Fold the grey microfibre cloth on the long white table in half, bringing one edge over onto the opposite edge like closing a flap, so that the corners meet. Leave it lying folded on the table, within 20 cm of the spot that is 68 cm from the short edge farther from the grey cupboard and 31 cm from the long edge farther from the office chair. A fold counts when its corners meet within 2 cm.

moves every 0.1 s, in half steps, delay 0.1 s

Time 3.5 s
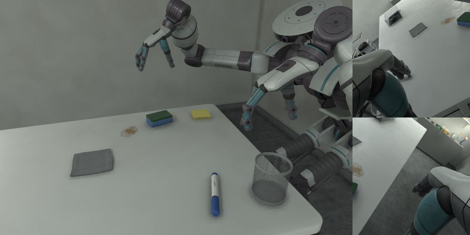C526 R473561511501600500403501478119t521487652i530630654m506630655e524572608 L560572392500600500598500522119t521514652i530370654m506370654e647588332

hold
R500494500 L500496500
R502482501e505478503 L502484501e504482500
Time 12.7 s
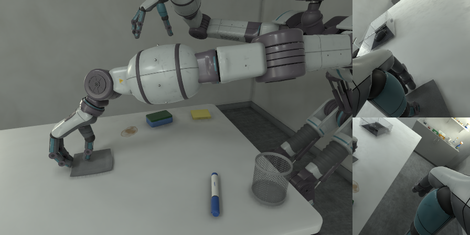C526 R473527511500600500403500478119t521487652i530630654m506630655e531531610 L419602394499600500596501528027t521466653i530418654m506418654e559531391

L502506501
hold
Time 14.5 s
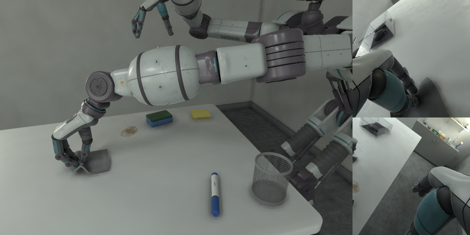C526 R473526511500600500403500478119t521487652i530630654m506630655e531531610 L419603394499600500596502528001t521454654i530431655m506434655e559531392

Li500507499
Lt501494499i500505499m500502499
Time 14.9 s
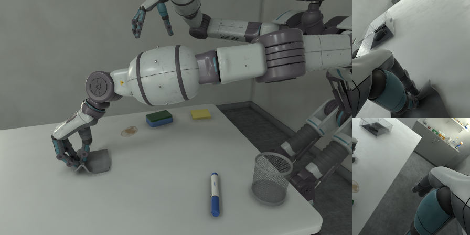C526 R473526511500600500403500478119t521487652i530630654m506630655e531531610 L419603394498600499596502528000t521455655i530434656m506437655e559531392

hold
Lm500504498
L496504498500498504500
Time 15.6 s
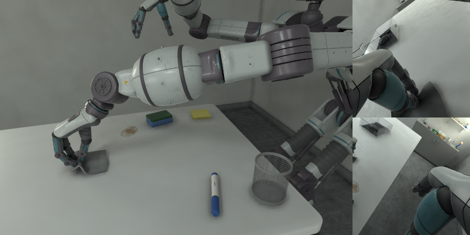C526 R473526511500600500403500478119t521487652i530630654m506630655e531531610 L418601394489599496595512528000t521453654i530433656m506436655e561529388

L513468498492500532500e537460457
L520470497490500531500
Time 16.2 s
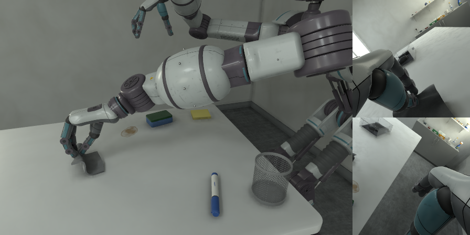C526 R473526511500600500403500478119t521487652i530630654m506630655e531531610 L422593393458590488586544525000t521452654i530432656m506435656e573522374

hold
hold
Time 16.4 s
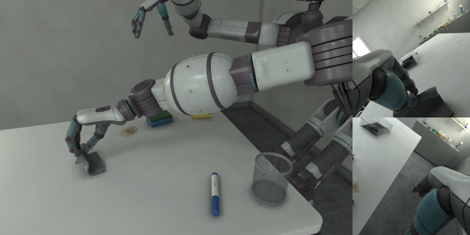C526 R473526511500600500403500478119t521487652i530630654m506630655e531531610 L424592393452586486583550525000t521452654i530432656m506435656e576526369

hold
hold
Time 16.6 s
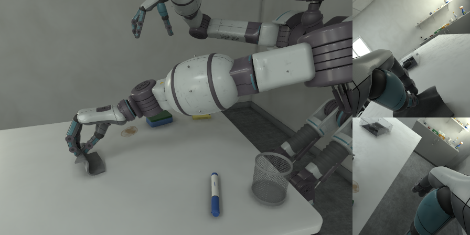C526 R473526511500600500403500478119t521487652i530630654m506630655e531531610 L424592393452586486583550525000t521452654i530432656m506435656e577526369

R501500498 L501500498
L503500499499500502500e500496500
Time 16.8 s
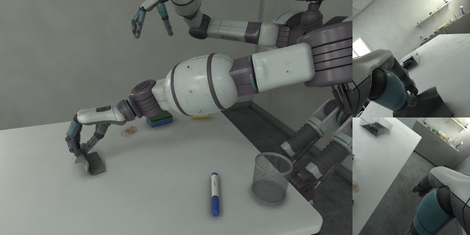C526 R473526511500600500403500478119t521487652i530630654m506630655e531531610 L424592393452586486583550525000t521452654i530432656m506435656e577526369

L512502502495496509500
L523506508493492517500
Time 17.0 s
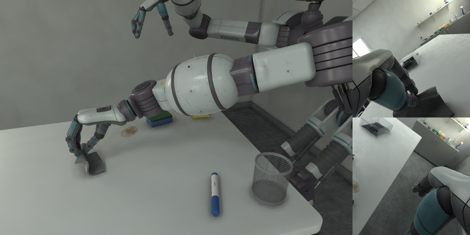C526 R473526511500600500403500478119t521487652i530630654m506630655e531531610 L424592393451586485582551525000t521452654i530432656m506435656e577526369

L532512508492488523500
L534518509490488526500
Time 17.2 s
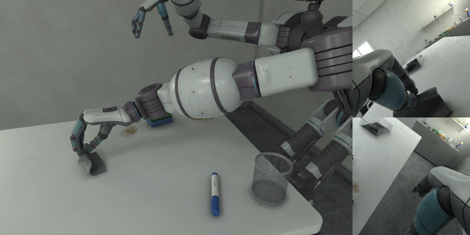C526 R473526511500600500403500478119t521487652i530630654m506630655e531531610 L427592394446582482578557526000t521452654i530432656m506435656e578528367

L530524507490488526500e509550487
L525530509490488526500e498544499
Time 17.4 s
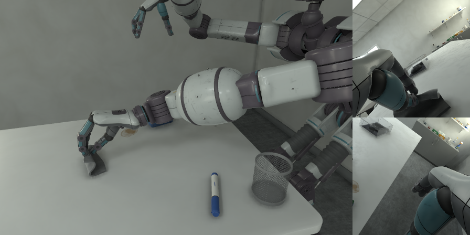C526 R473526511500600500403500478119t521487652i530630654m506630655e531531610 L430594394440576476571565527000t521452654i530432656m506435656e580533365

L516530509489490524500e492540507
L511526508492492519500e492540507
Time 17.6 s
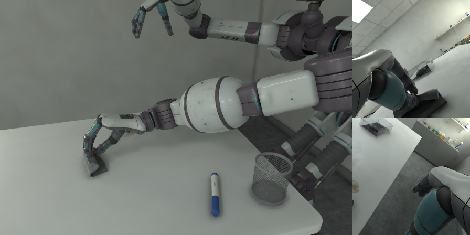C526 R473526511500600500403500478119t521487652i530630654m506630655e531531610 L432596395434570472564572528000t521452654i530432656m506434656e580537364

L504516505496496511500e495526504
L502506501
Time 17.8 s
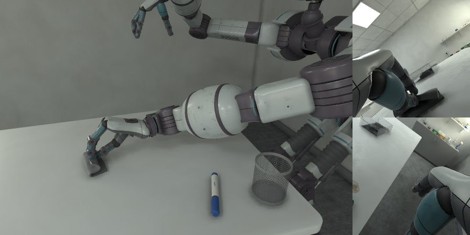C526 R473526511500600500403500478119t521487652i530630654m506630655e531531610 L433598395431565469559576527000t521452654i530432656m506434656e580541365

hold
hold
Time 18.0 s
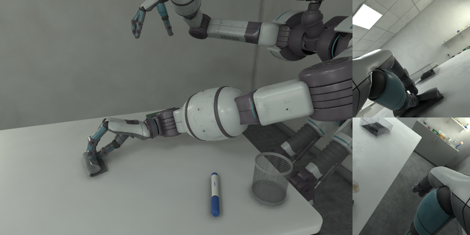C526 R473526511500600500403500478119t521487652i530630654m506630655e531531610 L433598395430564468558577527000t521452654i530432656m506434656e579542365

hold
Lt501494498i500504498m500502498
L502500501t501504499i500496499m500493499
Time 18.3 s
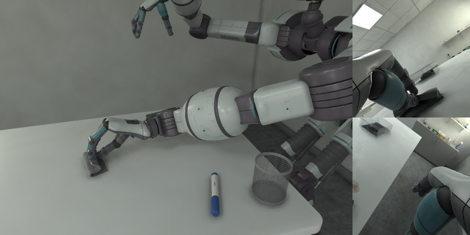C526 R473526511500600500403500478119t521487652i530630654m506630655e531531610 L433598395430564468558577527000t521452654i530432656m506434656e579542365

L505496503t500514499i500486499m500485499
L508492507t500518500i500483500m500485499
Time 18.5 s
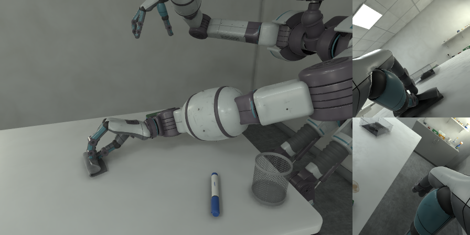C526 R473526511500600500403500478119t521487652i530630654m506630655e531531610 L433599395430564468558576527000t521452654i530431655m506432655e579542365

L511490508t500514500i500487500m500487500
L516488509m500493500
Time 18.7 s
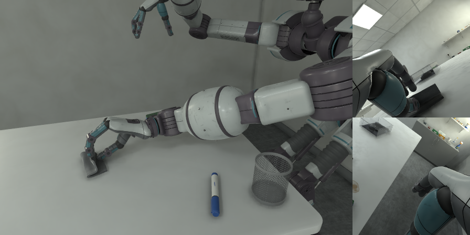C526 R473526511500600500403500478119t521487652i530630654m506630655e531531610 L434598396430564468558577527022t521463653i530420655m506421655e580542365

L519484511t500502500
L521476512
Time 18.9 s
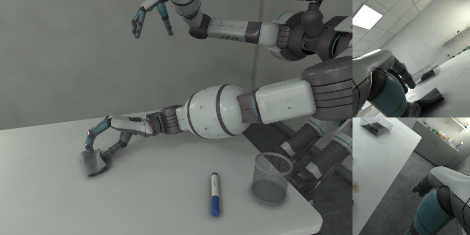C526 R473526511500600500403500478119t521487652i530630654m506630655e531531610 L435597397430564468558577527034t521469653i530414655m506415655e580542364

L523460512502500492500e513466489
L525442509507498483500e519446485
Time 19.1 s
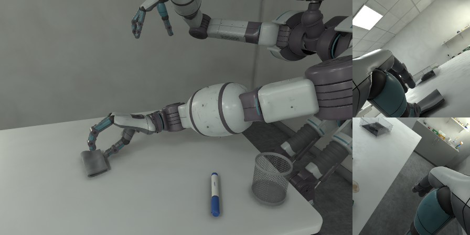C526 R473526511500600500403500478119t521487652i530630654m506630655e531531610 L438595398430564468558577527035t521470654i530414655m506414655e582541363

L536426506511498476500e528430481
L547424501512500474500e538428475
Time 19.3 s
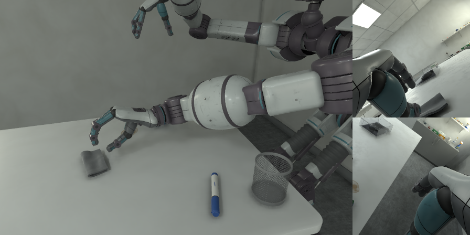C526 R473527510500600500403500478119t521487652i530630654m506630655e531531610 L440589399434568469562573529035t521470654i530414655m506414655e583536361

L557426497513500473500e549430472
L557438495513500473500e548440474
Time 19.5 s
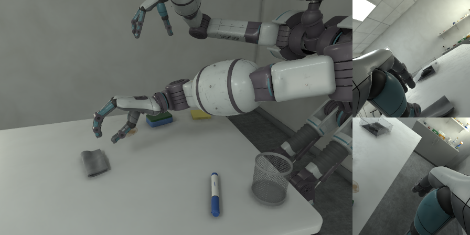C526 R473526511500600500403500478119t521487652i530630654m506630655e531531610 L445582399440575472568567532035t521470654i530414655m506414655e587528359

Re497504496 L548448492511500476500e544450478
L540462490508500481500e536460483
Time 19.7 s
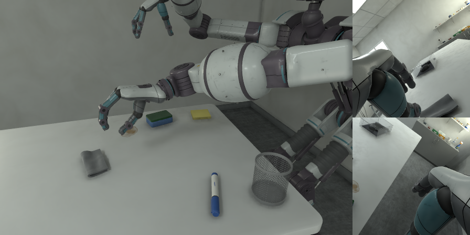C526 R473526511500600500403500478119t521487652i530630654m506630655e531531610 L451576399447581475573559534035t521470654i530414655m506414655e592523356

L523482495506500489500
L509490496503500495500
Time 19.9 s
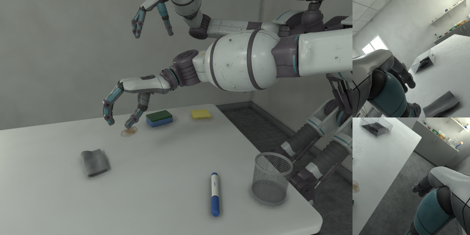C526 R473526511500600500403500478119t521487652i530630654m506630655e531532610 L456572399452585478577553536035t521470654i530414655m506414655e596519355

L500500500
hold
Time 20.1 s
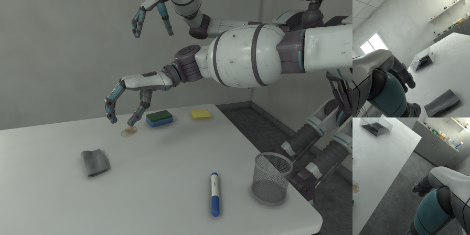C526 R473526511500600500403500478119t521487652i530630654m506630655e531531610 L457571398454586479578551536035t521470654i530414655m506414655e597518354

hold
L500500500
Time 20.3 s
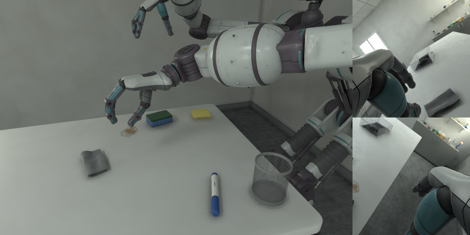C526 R473526510500600500403500478119t521487652i530630654m506630655e531531610 L457571398454586479578550536035t521470654i530414655m506414655e597517354

hold
hold
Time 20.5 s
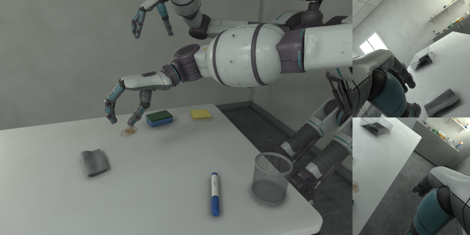C526 R473526511500600500403500478119t521487652i530630654m506630655e531531610 L457571398454586479578550536035t521470654i530414655m506414655e597517354

hold
hold
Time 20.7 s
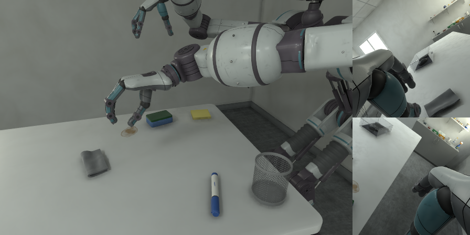C526 R473526511500600500403500478119t521487652i530630654m506630655e531531610 L457571398454586479578550536035t521470654i530414655m506414655e597517354

hold
hold
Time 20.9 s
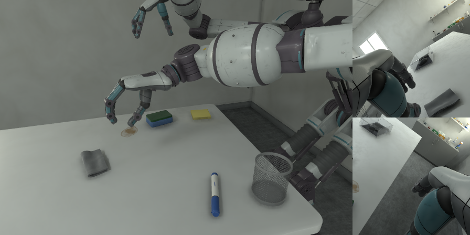C526 R473526511500600500403500478119t521487652i530630654m506630655e531531610 L457571398454586479578550536035t521470654i530414655m506414655e597517354

hold
hold
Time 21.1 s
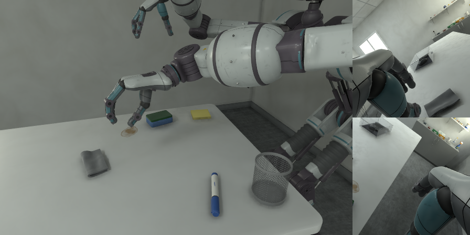C526 R473526511500600500403500478119t521487652i530630654m506630655e531531610 L457571398454586479578550536035t521470654i530414655m506414655e597517354

done
